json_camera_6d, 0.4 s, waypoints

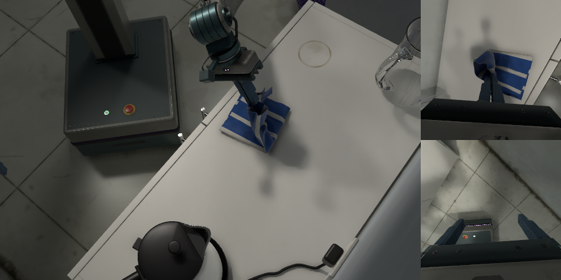R -599 87 1224, 9 41 91, -99 13 4, 110. L 94 -95 1066, 45 67 59, -74 -8 66, 2. Camera 1839, -9 -41 -91
{"right": {"position": [-0.599, 0.087, 1.224], "rotation": [0.105, 0.901, -0.421, -0.991, 0.133, 0.037], "gripper": 0.110}, "left": {"position": [0.094, -0.095, 1.066], "rotation": [-0.491, 0.737, -0.464, -0.744, -0.078, 0.664], "gripper": 0.002}}

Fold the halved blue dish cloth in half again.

{"right": {"position": [-0.599, 0.087, 1.224], "rotation": [0.105, 0.901, -0.422, -0.990, 0.133, 0.038], "gripper": 0.110}, "left": {"position": [0.076, -0.095, 1.094], "rotation": [-0.492, 0.727, -0.479, -0.711, -0.018, 0.703], "gripper": 0.000}}
